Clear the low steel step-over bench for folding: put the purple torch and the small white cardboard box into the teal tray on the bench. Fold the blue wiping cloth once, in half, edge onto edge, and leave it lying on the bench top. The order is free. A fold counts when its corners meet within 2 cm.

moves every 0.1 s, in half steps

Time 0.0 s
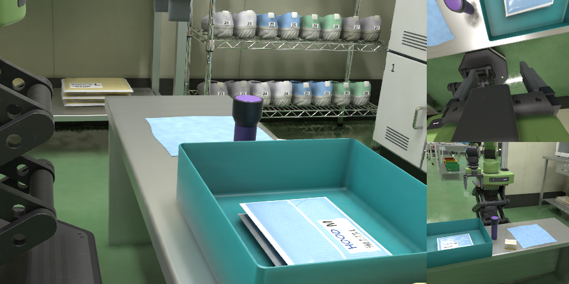C519 R486524454500600500527500404094e447415468

R498498499
R498504499
R498516499e500518500
R498532499e500536500
R498546499e502548501
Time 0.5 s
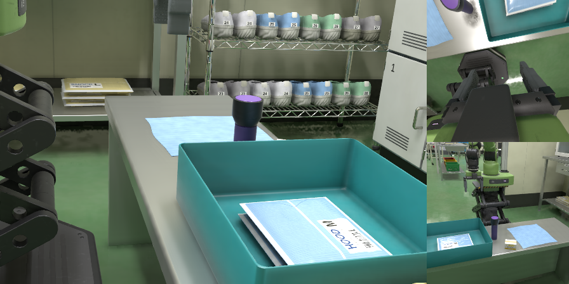C519 R485529454500600500526500404094e447419468

R500548500e503548499
R500544500e503546499
R498540499e500542500
R498534499e497538501
R498524499e492532503
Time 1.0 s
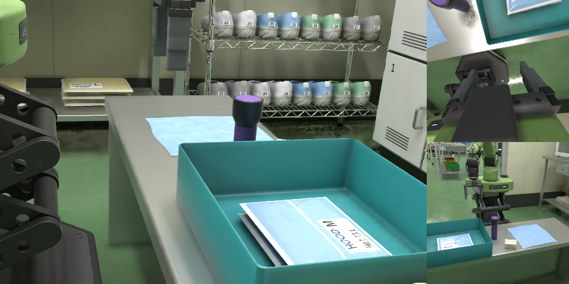C519 R486541454500600500526500404094e448431468

hold
hold
hold
hold
hold
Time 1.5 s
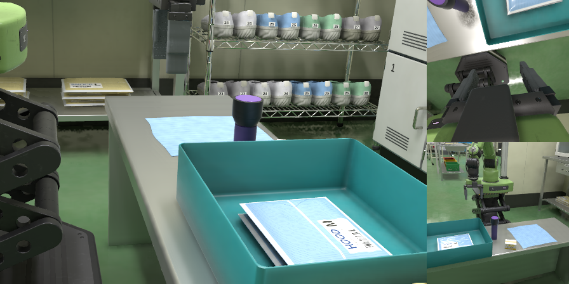C519 R486541454500600500526500404094e447433468

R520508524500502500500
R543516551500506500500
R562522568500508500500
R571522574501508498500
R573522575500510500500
